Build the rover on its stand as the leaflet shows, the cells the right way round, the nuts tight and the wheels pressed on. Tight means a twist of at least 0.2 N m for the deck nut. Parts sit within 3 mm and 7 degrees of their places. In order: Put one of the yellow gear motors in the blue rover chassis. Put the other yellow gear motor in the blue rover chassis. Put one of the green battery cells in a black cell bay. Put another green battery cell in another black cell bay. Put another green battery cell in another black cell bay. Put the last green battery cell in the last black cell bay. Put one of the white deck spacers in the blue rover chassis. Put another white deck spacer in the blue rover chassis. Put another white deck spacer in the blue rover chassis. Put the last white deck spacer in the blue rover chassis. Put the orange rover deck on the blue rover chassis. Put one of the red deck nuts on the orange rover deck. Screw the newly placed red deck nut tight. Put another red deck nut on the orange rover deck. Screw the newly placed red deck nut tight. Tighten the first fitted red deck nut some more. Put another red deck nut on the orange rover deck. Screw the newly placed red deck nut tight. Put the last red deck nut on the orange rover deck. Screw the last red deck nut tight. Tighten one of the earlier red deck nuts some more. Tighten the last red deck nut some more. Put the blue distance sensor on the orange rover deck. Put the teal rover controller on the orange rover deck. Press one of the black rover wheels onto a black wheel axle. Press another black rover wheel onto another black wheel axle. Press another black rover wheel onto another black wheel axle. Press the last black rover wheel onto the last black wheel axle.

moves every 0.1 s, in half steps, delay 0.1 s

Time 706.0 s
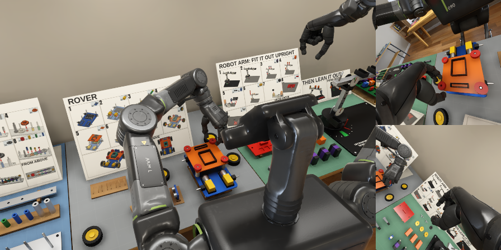C540 R595587441501600499433501574017t515524624i515569626m506544574r490540566l479540559e646598391 L522662424499600499416500554036t515478624i524428626m507428625r490460566l479461559e465611378

L499496497501400498500
L501494498502400501500
L501498496502400501500
L501500496502402501500e473420449
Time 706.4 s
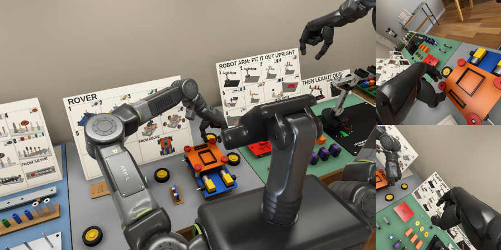C540 R595588441501600499433502574017t515524624i515569626m506544574r490540566l479540559e646598391 L522662425499600499401499490036t515478624i524428626m507428625r490460566l479461559e446612370

L499500497501402498500
L497500497501406498500e539376455
L500498496500410500500
L500496496500412500500
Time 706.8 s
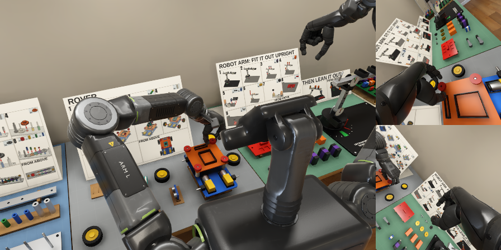C540 R595588441501600499433502574017t515524624i515569626m506544574r490540566l479540559e646599391 L522662425500600500427500432036t515478624i524428626m507428625r490460566l479461559e446594361

L501496498500414500500e659370454
L498498499500412500500e679394453
L496498499502412501500e654436467
L496500499502410501500e603476488
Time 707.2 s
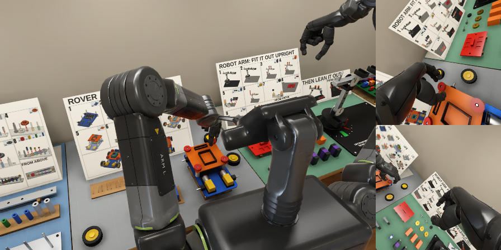C540 R595588441501600499433502574017t515524624i515569626m506544574r490540566l479540559e646599391 L522662425500600499477499403036t515478624i524428626m507428625r490460566l479461559e473568351

L498500499502406501500e560504512
L498502499500402500500e532524534
L499504497500400500500e517540550
L501504498500402500500e511552560
